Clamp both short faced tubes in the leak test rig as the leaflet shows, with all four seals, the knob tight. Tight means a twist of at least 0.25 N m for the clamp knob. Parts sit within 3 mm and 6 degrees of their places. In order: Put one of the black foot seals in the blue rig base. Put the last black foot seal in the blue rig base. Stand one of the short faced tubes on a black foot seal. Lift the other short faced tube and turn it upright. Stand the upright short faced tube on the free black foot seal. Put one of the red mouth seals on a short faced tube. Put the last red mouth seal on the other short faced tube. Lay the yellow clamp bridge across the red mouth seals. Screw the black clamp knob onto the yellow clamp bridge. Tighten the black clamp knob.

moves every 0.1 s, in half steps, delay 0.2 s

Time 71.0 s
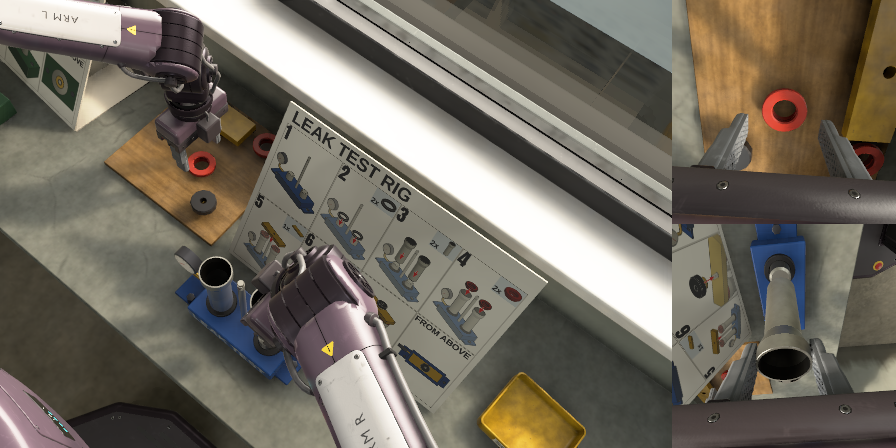C564 R500694309472593522440500420046e536602223 L467728387499600500561500579065e402628365

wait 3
R499496499
hold
R499496499
hold
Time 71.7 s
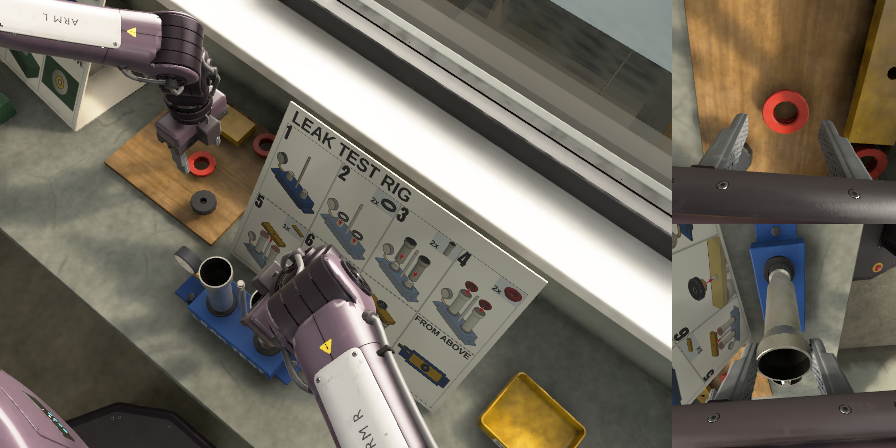C564 R500695310472594521440500420046e536602223 L467729387500600500561500579065e401629365

hold
R499502499
R499506499
R499512499
R499516499
R499518499
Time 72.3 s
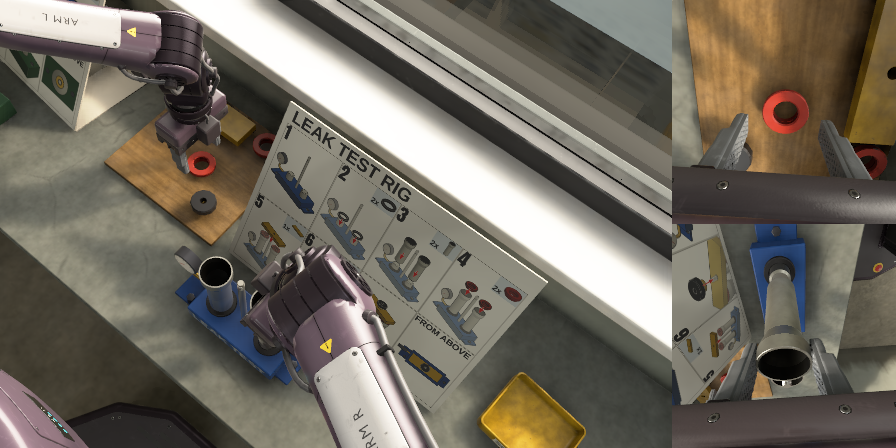C564 R500696310472594521440500420046e536602224 L467729387500600500561500579065e401629365

R499518499
R499514499
R499510499
hold
